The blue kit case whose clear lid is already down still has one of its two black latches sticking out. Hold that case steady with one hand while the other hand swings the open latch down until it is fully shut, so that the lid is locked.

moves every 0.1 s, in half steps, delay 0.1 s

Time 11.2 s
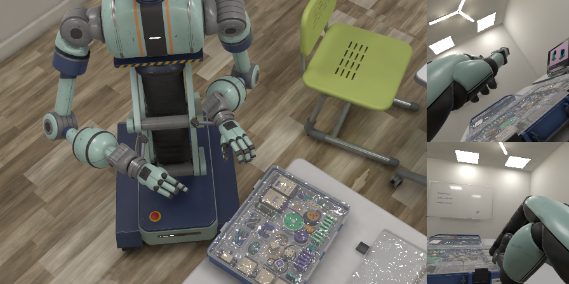C554 R466847456583550475523430433000t521544580i517547624m506543575r490540566e360865534 L507849479533564431472577558000t564404580i523420605m505416611r487422606e515875596

hold
hold
hold
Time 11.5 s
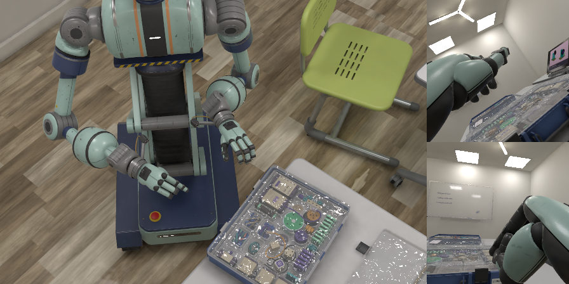C554 R466847456583550475523430433000t521544580i517547624m506543575r490540566e360865534 L507849479533564431472577558000t564404580i523420605m505416611r487422606e515875596

done
